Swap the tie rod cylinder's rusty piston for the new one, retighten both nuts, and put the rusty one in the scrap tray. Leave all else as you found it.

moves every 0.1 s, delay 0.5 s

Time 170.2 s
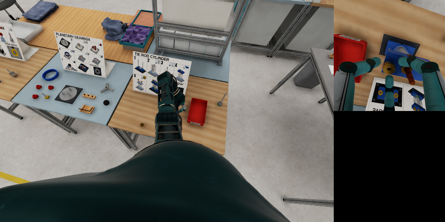C560 R511693361500600501416500555042t500471653i526515652m475515652e498625304

hold
Rt500503500i499499500m502499500
Rt500509500i494496500m507496500
Rt500512500i491495500m510494500
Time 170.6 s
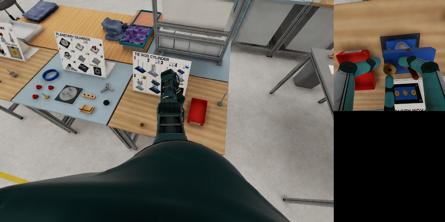C560 R511693361501600501435500576042t500471653i526515652m475515652e500617311

Rt500505500i490495500m510494500
Rt500505500i496498500m505497500
R500500500t500500499i496498500m500500499
Rt500509496i493496496m509495495
Rt500515493i483490491m518489490
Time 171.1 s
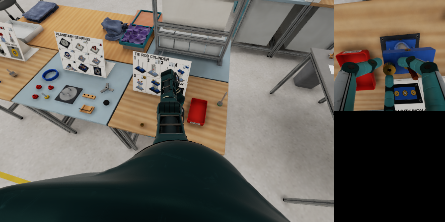C560 R511693361500600501435500576034t500477653i523513652m478513653e500617311

R500500500500497500500t500515493i483490490m519489490
R500499500500477501500i484491491m517490490
R500499500500456500500m517490491
R499499500500447500500t500515493i483490490m517490490
R499499500500445500500t500516492i481489488m520488488
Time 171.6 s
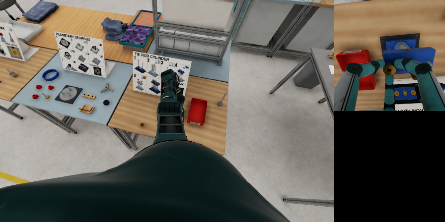C560 R511693361500600501435500576022t500481652i517510652m484510652e500617311

R500499500500445500500t500518491i479488487m522487486
R500498500501449499500t500519490i478487486m523486485
R500498500501468499500
R500498500501488500500
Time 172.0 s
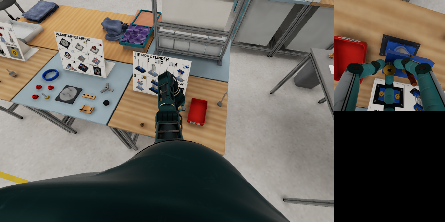C560 R511693361499600500405499532020t500482652i516509652m485509652e498627302

hold
hold
Rt500514493i483490490m518490490
Rt500505498i494496497m506496497
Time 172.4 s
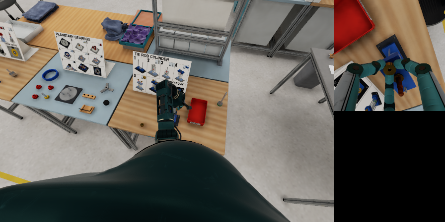C560 R511693361500600500406500465020t500482652i516509652m485509652e498636289

Rt500499500i501500500m499500500
Rt500499500
Rt500498500i501501500m499501500
R500500499t500498499i501501499m498501499
Rt500494500i504503500m494503500
Rt500492500i508504500m492504500
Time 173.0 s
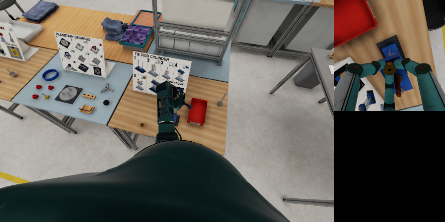C560 R511693361500600500407500463021t500482652i517510652m484509652e498637289

Ri506503500
Rt500496500i503502500
hold
hold
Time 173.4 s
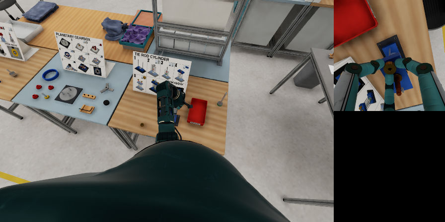C560 R511693361500600500407500463026t500479652i519511652m482510652e498637289

R500500500500501500500
R500499500500508500500
R500497500500517500500
R500498500500528500500
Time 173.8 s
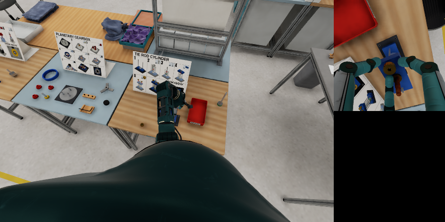C560 R511693361500600500407500463041t500471652i525514652m475514652e498637289

R500499500499537500500
R500500501499541500500
R500500501500543500500
R500500500500543500500
R501499500500541500500
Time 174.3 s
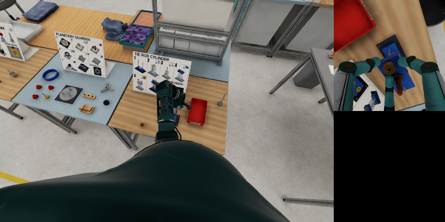C560 R511692361499600501402500481042t500471652i525514652m475514652e498634293

R501500500499532500500
R500502500499522500500
R500502500500511500500
hold
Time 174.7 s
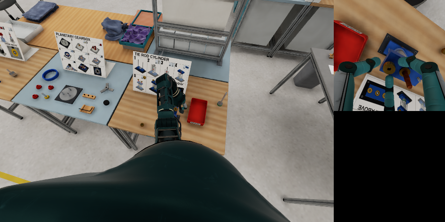C560 R511693361500600501406499534042t500471652i525514652m475514652e498627301

hold
hold
R500500500500500500500t500505500i496498500m505497500
Rt500511500i491495500m509495500
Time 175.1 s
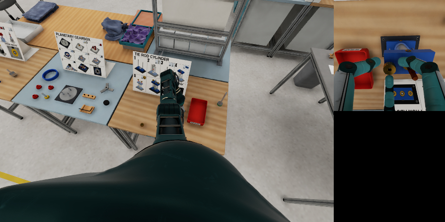C560 R511693361500600500435500576042t500471652i525514652m475514652e500617311

Rt500512500i490494500m510494500
Rt500501499i498499499m503499499
Rt500507497i491495496m510494495
Rt500514493i483490490m518490489
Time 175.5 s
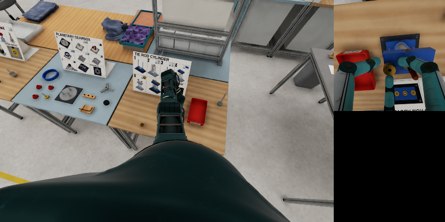C560 R511693361500600500435500576041t500471652i525514652m475514652e500617311

Rt500516493i480489489m520488488
R500499500t500511495i485491492m516491491
R500499500500488500500t500511495m516491491
R500499501500466500500t500512495i485491492m517490491
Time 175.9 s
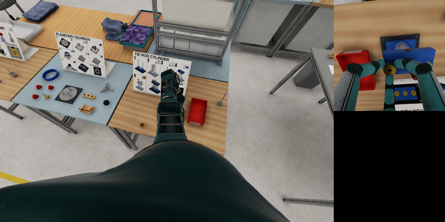C560 R511693361500600500435500576024t500480651i517510651m483510652e500617311

R500498501500450500500t500512494i484491491
R499498500501446500500t500514493i482490490m518490490
R499498500501445500500t500516492i480489488m520489488
R500498500500445500500t500517491i479488487m522488486
R500497500500457499500
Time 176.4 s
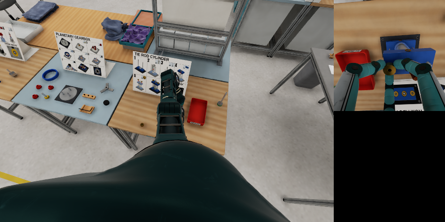C560 R511693361500600500430500571020t500482651i516509651m484509651e499619310

R500497499501479499500
hold
hold
Rt500513494i484491491m517490490
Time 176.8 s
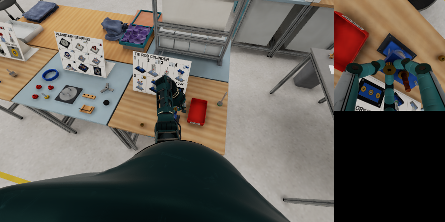C560 R511693361499600500400499502020t500482651i516509651m485509651e497632296

Rt500504498i494497497m506497497
Rt500499500i501500500m499500500
Rt500499500
R500498500t500498500i501501500m499501500
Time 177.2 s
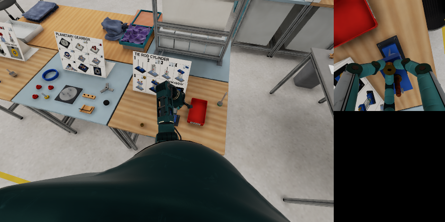C560 R511693361500600500407500463019t500482651i516509651m485509651e498637288

Rt500498500i501501500m499501500
Rt500494500i505503500m494503500
Rt500493500i507504500m493504500
Rt500493500
Rt500496501
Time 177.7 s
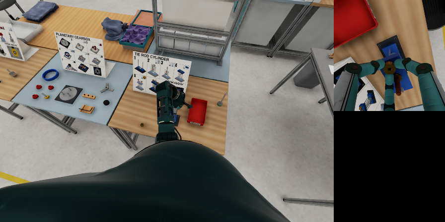C560 R511692361500600500407500464024t500480652i518510652m483510652e498637289

R500500499500501500500
R500500499500508500500i501500501
R500500500500516501500
R500500501500528501500
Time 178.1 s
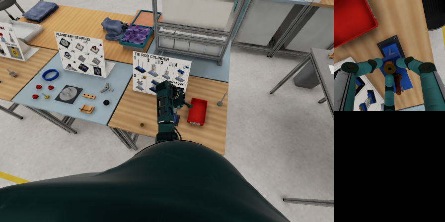C560 R511692361500600500407500464038t500473652i524514652m477513652e498637289

R500499501500537500500m499500500
R500499501499541500500
R500500500499543500500
R500500500500543500500
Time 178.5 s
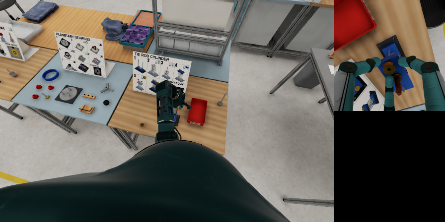C560 R511692361500600500403500475042t500471653i526515652m475514652e498636291

R500500500500541500500
R501501500499532500500
R501502500499522500500
R500502500500511500500
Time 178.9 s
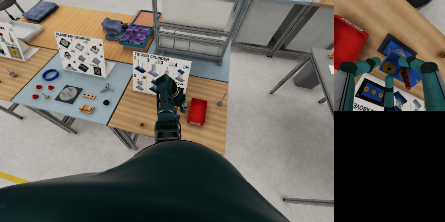C560 R511692361499600500403499526042t500471653i526515653m475515652e498630299

hold
hold
R500499500500500500500
hold
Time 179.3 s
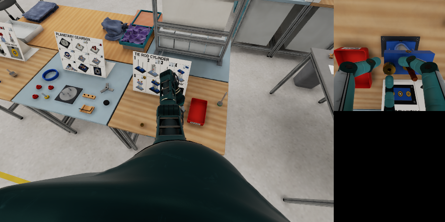C560 R511693361500600500430500572042t500471653i526515653m475515652e499619309

Rt500503500i497498500m502499501
Rt500509500i492495500m507496501
Rt500512500i489494500m510494500
Rt500503499i497498499m503498499
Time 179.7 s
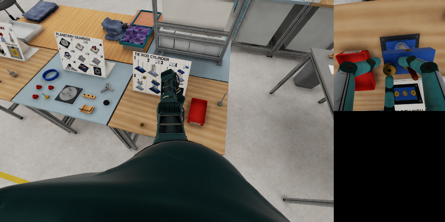C560 R511693361500600500435500576042t500471653i526515653m475515652e500617312

Rt500509497i489494495m511493495
Rt500515493i482489490m518490490
R500500500500496500500t500520490i476486485m524486485
R500500501500477500500t500516492i480489488m520489488
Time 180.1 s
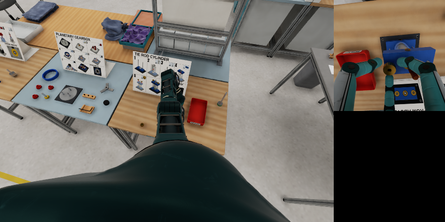C560 R511693361500600500435500576028t500479653i520511653m480512653e500617311

R500499501500457500500t500512494i484491491m515491492
R500498500501447500500t500513494i483490491m515491492
R499498500501445500500t500515493i481489489m518490490
R500498500500445500500t500517492i479488487m520488488
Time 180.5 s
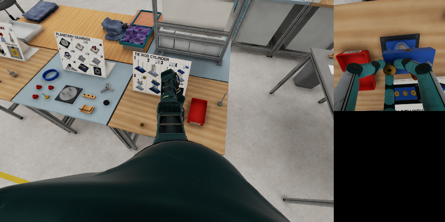C560 R511693361500600500433500575020t500482652i516509652m484509651e500617311

R500498500500449500500t500518491i478487486m522488487
R500498500501468499500
R500498500501488499500
R500498500
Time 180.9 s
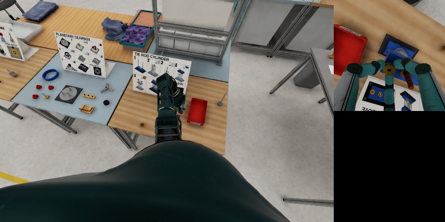C560 R511693361499600500403499522020t500482652i516509652m484509651e498627302

hold
Rt500513493i483490490m517491490
Rt500505498i494496497m506497497
Rt500499500i501500500m499500500
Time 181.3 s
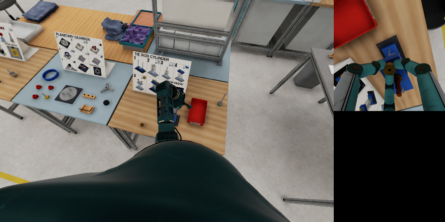C560 R511693361500600500407500463020t500482652i516509652m484509651e498637289

Rt500499500
Rt500498500i501501500m499501500
Rt500498500i501501500m498501500
Rt500494500i504503500m495503500
Rt500492500i507504500m493504500
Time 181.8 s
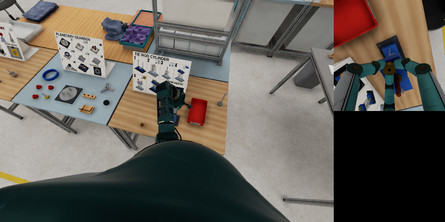C560 R511693361500600500407500463021t500482652i516510652m484510652e498637289

Rt500493500
hold
hold
hold
R500500499500502500500
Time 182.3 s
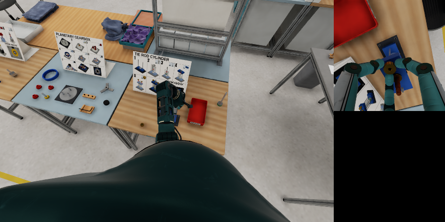C560 R511692361500600500407500463028t500478652i519511652m481511652e498637289

R500499500500508500500
R500498500500516500500
R500499500500528500500
R499500500500537501500
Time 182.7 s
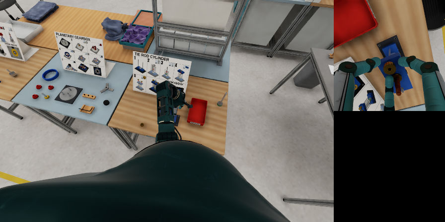C560 R511693361500600500407500463042t500471652i525515652m475514652e498637289

R500500501500541500500
R501500501499543500500
R500499500499543500500
R500499500500541500500
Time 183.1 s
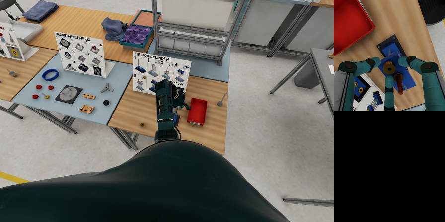C560 R511692361500600500401500487042t500471652i525515652m475514652e498634293

R500501500500532500500
R501502500500522500500
R501502500500511500500
hold
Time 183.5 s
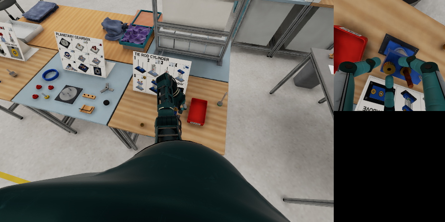C560 R511692361500600500413500549042t500471652i525515652m475514652e498624305

hold
R499500500500500501500
hold
R500500500500500500500
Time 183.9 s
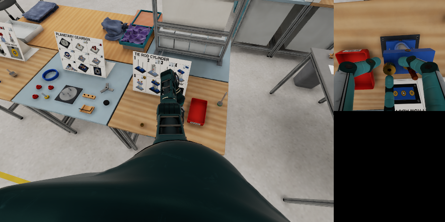C560 R511693361500600500435500576042t500471652i525515652m475514652e500618311

Rt500502500i498499500m501499500
Rt500508500i493496500m506496500
Rt500511500i490494500m509495500
Rt500511500i490494500m510494500
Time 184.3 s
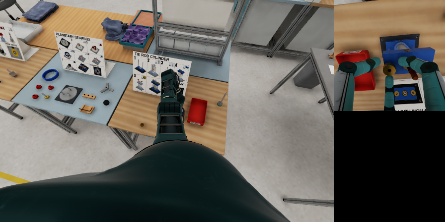C560 R511693361500600500435500576042t500471652i525515652m475514652e500617311

Rt500503499i496498498m504498499
Rt500508496i489494494m510494495
Rt500515492i481489488m519489488
Rt500518491i478487486m522487486
R500499500500496500500
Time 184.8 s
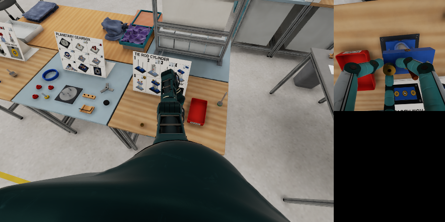C560 R511693361500600500435500576024t500481653i517510653m482510652e500617311

R500498501500477500500
R500498501500457500500
R500497500501447500500
R500497500501445500500
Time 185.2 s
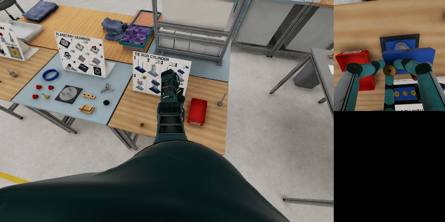C560 R511693361500600500435500576020t500482651i516509651m484509651e500617311

R500497500501445500500
R500497500501449499500
R500496500501468499500
R500496500501488500500
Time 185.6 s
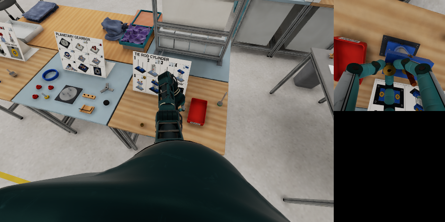C560 R511693361499600500409499542020t500482652i516509651m484509651e498623306

R500497500
hold
Rt500513494i484491491m516491491
Rt500504498i494497497m505497497
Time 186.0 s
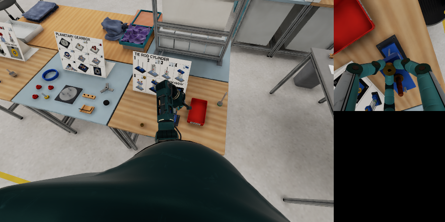C560 R511693361500600500406500465020t500482652i515509651m484509651e498637289

Rt500499500i501500500m499500500
Rt500499500
Rt500498500i501501500m499501500
Rt500498500i501501500m498501500
Rt500494500i504502500m495503500
